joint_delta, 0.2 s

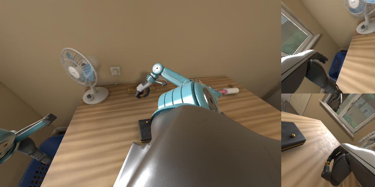R joints -36 49 56 104 99 -79 -64, 293 -518 99, 4 3 -100, 73 68 5, 2, tips 18 34 106, 19 58 108, 6 45 62. L joints 79 2 -66 107 34 -115 78, 471 -43 226, 0 0 -100, -100 0 0, 96, tips 15 12 123, 21 -106 124, 4 -106 125. Torso joints 251. Base. Head -68 42. Camera 123 -78 562, 28 -69 -67, -93 -38 0

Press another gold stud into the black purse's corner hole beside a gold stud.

R469464496605511479491498t501504498i501494497m500500500 L500500500501500500500500 B500500500 E501500
